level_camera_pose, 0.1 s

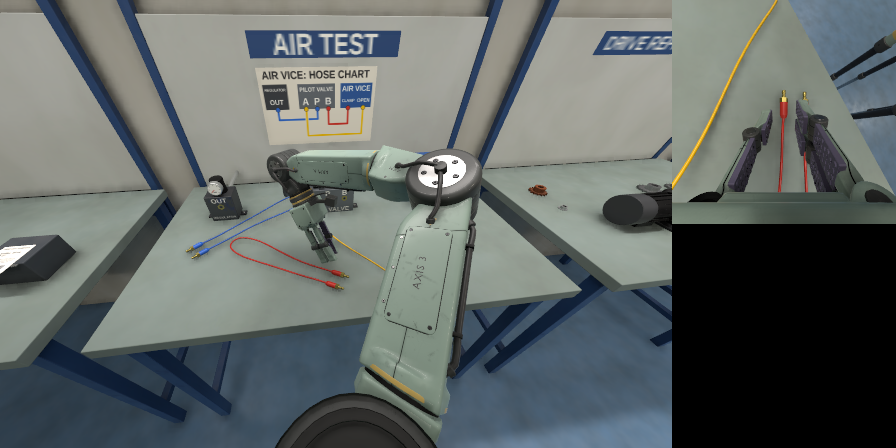R -17 442 412, 42 82 -39, -36 -24 -90, 30. Base. Head 11 40. Camera 512, 0 64 77, 100 0 0
R496611353542582461464476410030 B500500500 E500500

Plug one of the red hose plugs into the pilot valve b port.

R496612353542582461464476410030 E501500
